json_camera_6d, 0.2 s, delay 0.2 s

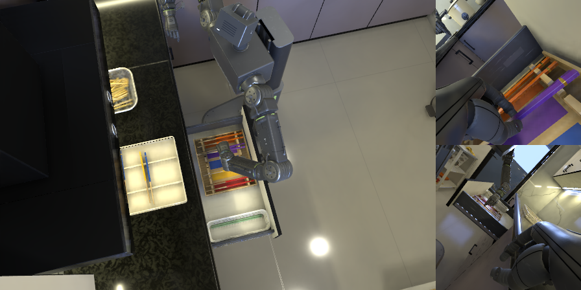R -215 -558 1920, 8 63 78, 18 76 -63, 1, tips 19 27 105, 18 52 106, 4 29 64, -7 28 54, -17 30 50. L 39 26 1888, -1 24 97, 23 95 -23, 0, tips 17 -32 103, 18 -47 105, 5 -29 64, -8 -28 55, -17 -30 49. Base. Camera 1847, -1 -33 -94
{"right": {"position": [-0.215, -0.558, 1.920], "rotation": [0.981, -0.185, 0.054, 0.177, 0.757, -0.628], "gripper": 0.001, "thumb": [0.019, 0.027, 0.105], "index": [0.018, 0.052, 0.106], "middle": [0.004, 0.029, 0.064], "ring": [-0.007, 0.028, 0.054], "little": [-0.017, 0.030, 0.050]}, "left": {"position": [0.039, 0.026, 1.888], "rotation": [0.974, -0.218, 0.063, 0.227, 0.945, -0.234], "gripper": 0.000, "thumb": [0.017, -0.032, 0.103], "index": [0.018, -0.047, 0.105], "middle": [0.005, -0.029, 0.064], "ring": [-0.008, -0.028, 0.055], "little": [-0.017, -0.030, 0.049]}, "base": [0.000, 0.000, 0.000]}

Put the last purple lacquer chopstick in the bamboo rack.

{"right": {"position": [-0.215, -0.558, 1.920], "rotation": [0.981, -0.185, 0.054, 0.178, 0.757, -0.629], "gripper": 0.001, "thumb": [0.019, 0.027, 0.105], "index": [0.018, 0.052, 0.106], "middle": [0.004, 0.029, 0.064], "ring": [-0.007, 0.028, 0.055], "little": [-0.016, 0.029, 0.050]}, "left": {"position": [0.043, 0.029, 1.891], "rotation": [0.965, -0.246, 0.087, 0.259, 0.945, -0.201], "gripper": 0.000, "thumb": [0.018, -0.040, 0.101], "index": [0.017, -0.039, 0.102], "middle": [0.005, -0.029, 0.064], "ring": [-0.008, -0.028, 0.055], "little": [-0.017, -0.030, 0.049]}, "base": [0.000, 0.000, 0.000]}
